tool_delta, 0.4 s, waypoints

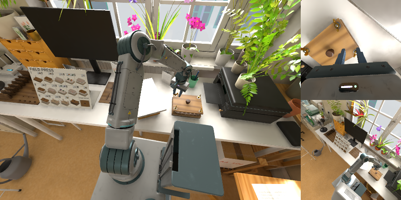R 191 640 543, 0 100 0, -81 0 59, 34. Base. Head -80 53. Camera 773, 0 80 61, 100 0 0

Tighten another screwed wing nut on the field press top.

R528484500500499396500 B500500500
